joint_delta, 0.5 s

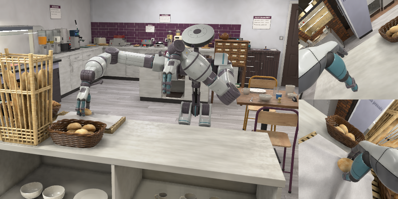R joints -7 101 22 89 96 -41 6, 710 -663 999, 0 1 -100, 100 -1 0, 52, tips 22 20 153, 30 91 154, 6 95 155. L joints 104 8 -48 96 37 -115 55, 762 -99 1211, 0 0 -100, -100 0 0, 119, tips 21 14 152, 30 -130 154, 6 -130 154. Torso joints 437. Camera 2397 190 1599, -94 -23 -27, -24 97 1

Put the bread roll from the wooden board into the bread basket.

R400625575376650496434485t500509499i500494499m500495499 L500500500499500501500500
